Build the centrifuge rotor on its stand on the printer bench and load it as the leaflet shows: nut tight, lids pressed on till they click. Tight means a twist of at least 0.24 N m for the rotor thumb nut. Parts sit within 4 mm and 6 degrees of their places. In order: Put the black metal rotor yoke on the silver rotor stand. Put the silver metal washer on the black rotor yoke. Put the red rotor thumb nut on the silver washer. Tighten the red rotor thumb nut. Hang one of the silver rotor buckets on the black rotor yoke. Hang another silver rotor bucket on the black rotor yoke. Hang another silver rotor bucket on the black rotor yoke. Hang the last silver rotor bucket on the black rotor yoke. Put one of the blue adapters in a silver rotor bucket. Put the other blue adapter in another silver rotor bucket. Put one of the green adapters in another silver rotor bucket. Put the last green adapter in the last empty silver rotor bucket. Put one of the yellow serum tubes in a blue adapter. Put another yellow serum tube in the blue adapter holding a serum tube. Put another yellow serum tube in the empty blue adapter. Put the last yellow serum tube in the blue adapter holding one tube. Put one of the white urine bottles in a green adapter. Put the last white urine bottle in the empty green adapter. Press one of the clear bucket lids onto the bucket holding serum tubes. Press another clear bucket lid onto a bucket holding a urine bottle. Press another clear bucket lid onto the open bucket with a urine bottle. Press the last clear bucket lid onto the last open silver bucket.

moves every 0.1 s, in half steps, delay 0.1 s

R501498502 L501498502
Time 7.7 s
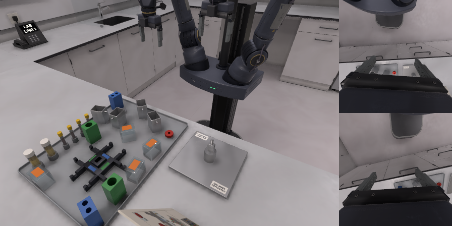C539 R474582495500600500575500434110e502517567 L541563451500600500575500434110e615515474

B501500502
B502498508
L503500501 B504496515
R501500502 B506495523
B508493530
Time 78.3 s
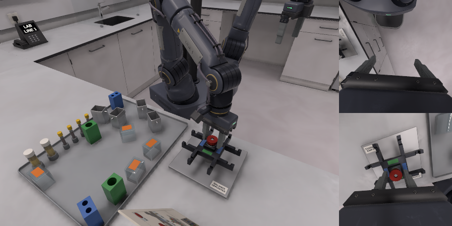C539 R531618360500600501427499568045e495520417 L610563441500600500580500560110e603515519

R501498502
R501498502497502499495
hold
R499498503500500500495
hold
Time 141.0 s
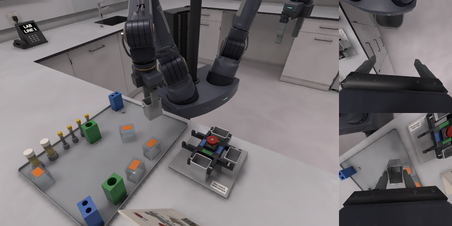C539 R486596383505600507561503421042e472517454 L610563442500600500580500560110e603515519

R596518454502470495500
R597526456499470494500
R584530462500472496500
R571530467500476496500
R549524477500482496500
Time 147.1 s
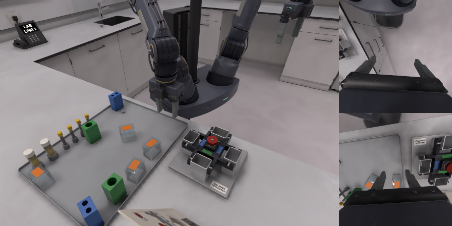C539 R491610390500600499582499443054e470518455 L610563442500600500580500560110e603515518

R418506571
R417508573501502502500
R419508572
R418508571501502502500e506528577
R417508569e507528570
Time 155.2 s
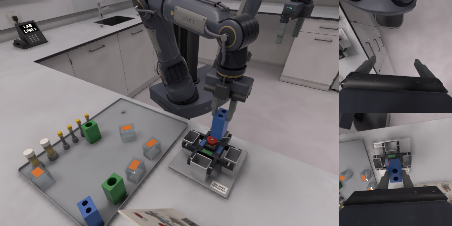C539 R538592356500600500582500443034e485523413 L610563441500600500580500560110e603515519

R545550466
R530540479499498498500
R518526488
R507510496
hold
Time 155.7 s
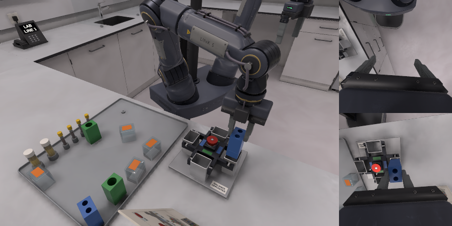C539 R546602350501600500583499444034e491528404 L610563441500600500580500560110e603515519

R499498503
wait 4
R497496504
hold
R500498504
hold
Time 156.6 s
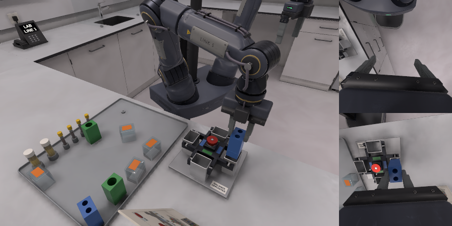C539 R545602350501600500583499444034e491528404 L610563441500600500580500560110e603515519

hold
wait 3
R498502501
R498508501
R498514501
R498516501
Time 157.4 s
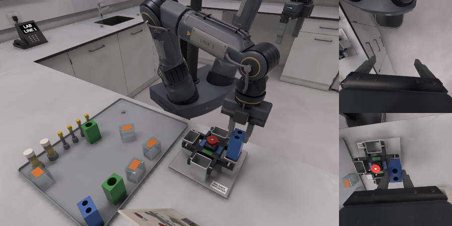C539 R546603350501600500583499444034e491528404 L610563441500600500580500560110e603515519

R498520501
R498528501
R501536502
R501542502
R499544503
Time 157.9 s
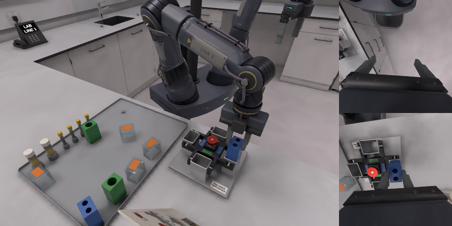C539 R546612350501600500583499444034e491529402 L610563441500600500580500560110e603515519

R499542503
R499530503
R499518503
R499506503
hold
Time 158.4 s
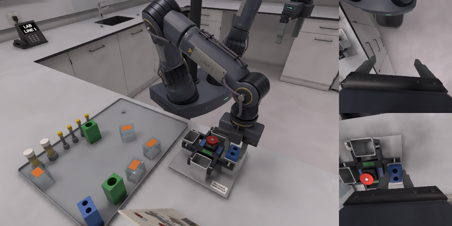C539 R545621350501600500583499444034e492531399 L610563441500600500580500560110e603515519

hold
hold
hold
hold
R498498501500500500514
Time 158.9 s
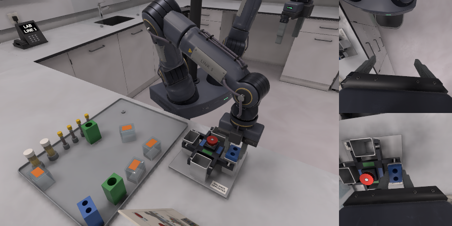C539 R545621350501600500583499444034e493531399 L610563441500600500580500560110e603515519

R498498501500500500511
hold
R501498502
hold
hold
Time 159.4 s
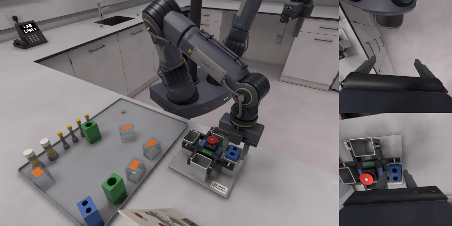C539 R545621350501600500583499444045e493531399 L610563441500600500580500560110e603515519

R499490503498498501500
R497474504
R488456502500492500506
R470446500500486500500
R443454500500482500500
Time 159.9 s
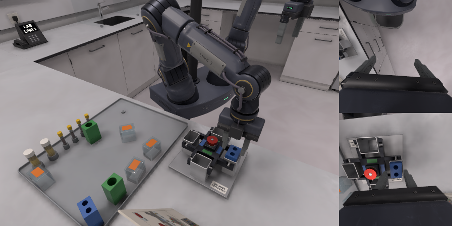C539 R544614349500600499585499448045e492530401 L610563441500600500580500560110e603515519

R418476500500480500500
R400488501500480500500
R395494501501480502500
R394496499501480502500
R394498499500480500500
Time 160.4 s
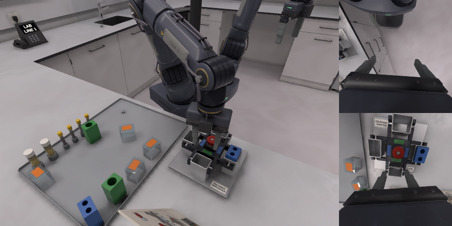C539 R516609349500600500594500467051e480524414 L610563441500600500580500560110e603515519

R394496499500480500500
R393496500500480500500
R397498500500480500500
R396498498501480502500
R394496499501480502500
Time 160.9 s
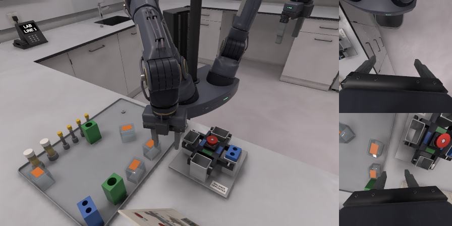C539 R488609348501600500599499485051e476522421 L610563441500600500580500560110e603515519

R395496501498480501500
R394496502498480501500e482504505
R393494500500480500500
R395496501500482500500
R393496500500480500500
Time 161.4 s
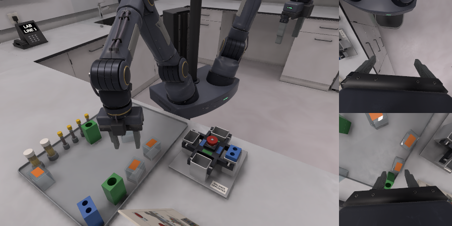C539 R462608348501600500600499502051e472523422 L610563441500600500580500560110e603515519

R397496500499480503500
R400496501499480503500
R397496500500480500500
R395498501500480500500
R404498500498482501500
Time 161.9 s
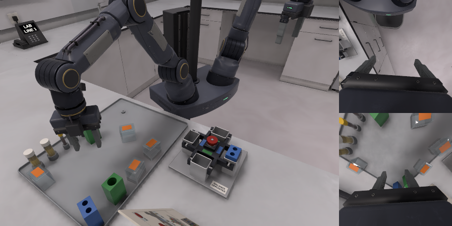C539 R430607347501600500597499522051e464530415 L610563441500600500580500560110e603515519

R414496502498484501500
R435496502500488500500
R454498503501492502500
R473498501499496503500
R490498503498498501500
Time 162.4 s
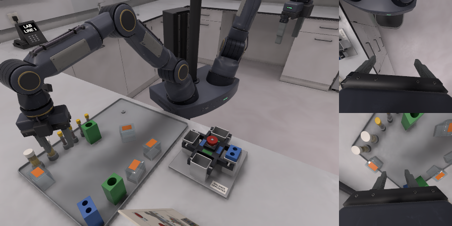C539 R414607347500600500595500532051e458536411 L610563441500600500580500560110e603515519

R499498503
hold
hold
hold
hold
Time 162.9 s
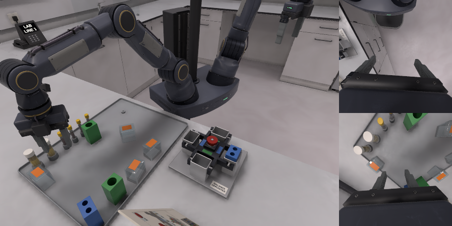C539 R414607347501600500595500533051e458536411 L610563441500600500580500560110e603515519

R503498501
hold
hold
hold
hold
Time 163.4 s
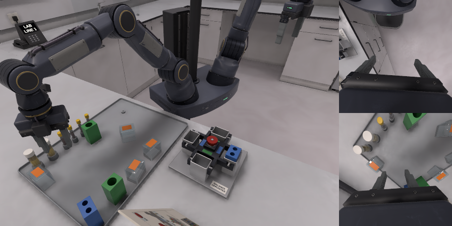C539 R414607347500600500595500533051e458536411 L610563441500600500580500560110e603515519

hold
B499500502
B498499503
R502496504 B498498505
B497498507
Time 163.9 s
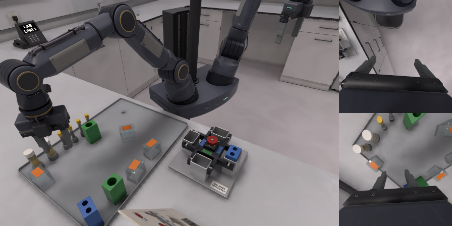C539 R415607346500600500594500533051e458536411 L610563442500600500580500560110e602515519

B496498509
B495498510
B494497511
B493496513
B493496514
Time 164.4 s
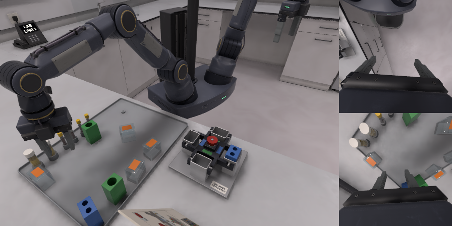C539 R418607343500600500593500537051e458536409 L609563447500600500577500564110e598515524

B493496515
B492496516
B492495517
B492495518
B492495517
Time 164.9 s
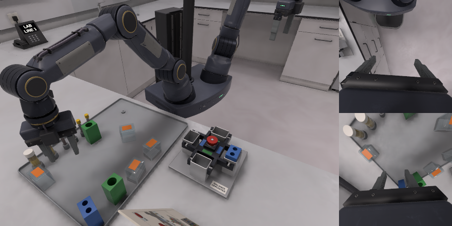C539 R422607339500600500591500542051e459536407 L607563453500600500574500568110e593515528

B491495518
B491496517
B491496517
B492496516
B493496515
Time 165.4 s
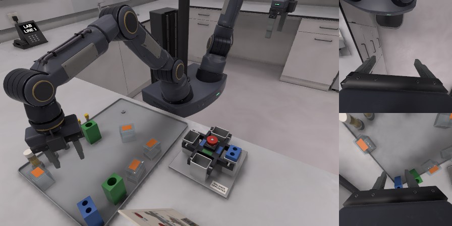C539 R429607334501600500587500549051e460536405 L605563461500600500569500573110e585515536

B493496515
B493496513
B494496512
B495497511
B496498510
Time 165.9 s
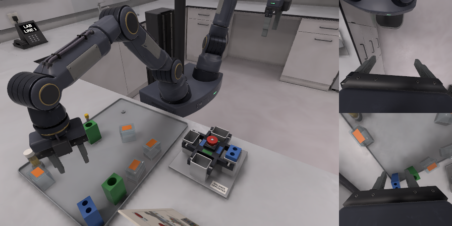C539 R432607330501600500585500552051e461536403 L603563466500600500565500576110e580515539

B496498507
B497498505
B498499504
hold
hold
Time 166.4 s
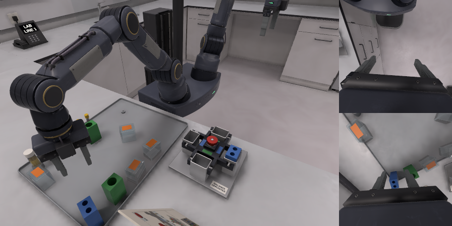C539 R435607329501600500584500554051e462536402 L602563468500600500563500577110e577515541

B500500501
B499499502
B498499503
B498499503
B498499504
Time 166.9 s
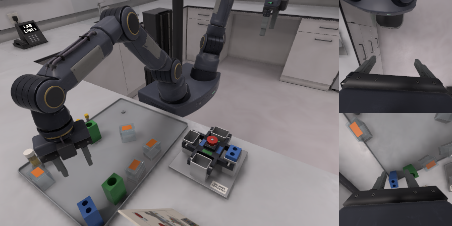C539 R435607328501600500584500555051e462536402 L601563468500600500563500578110e576515542

B498499505
B497498506
B497498507
B496498507
B496498508
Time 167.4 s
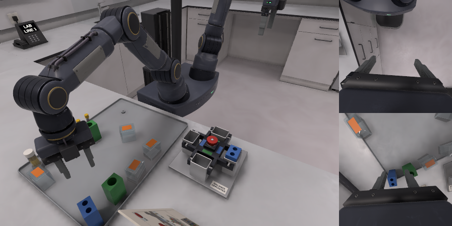C539 R437607327501600500582500557051e462536401 L600563471500600500561500579110e573515543

B496498508
B496498508
B496498509
B496498509
B496497509
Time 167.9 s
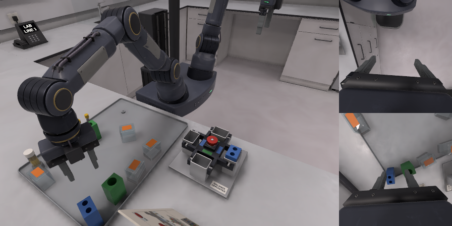C539 R441607325501600500580500559051e463536400 L599563474500600500559500581110e570515546

B505502490
B512504476
B510503481
hold
hold
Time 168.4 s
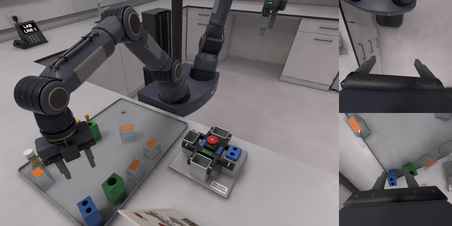C539 R438607327500600500582500557051e462536401 L601563470500600500561500579110e574515543

hold
hold
hold
hold
hold
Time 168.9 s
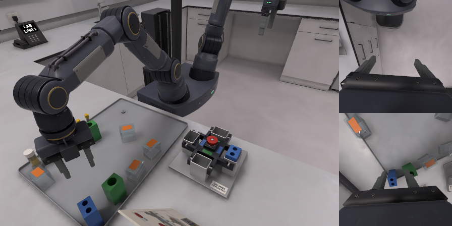C539 R437607327501600500583500556051e462536401 L601563470500600500561500579110e573515543

hold
hold
hold
hold
hold
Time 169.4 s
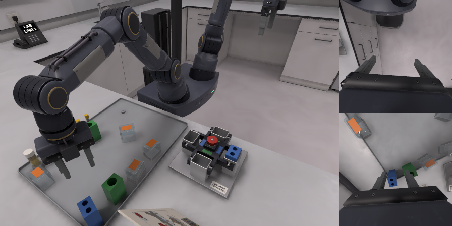C539 R437607327501600500583500556051e462536401 L601563470500600500561500579110e574515543

hold
hold
B500500499
B502501496
B504502493
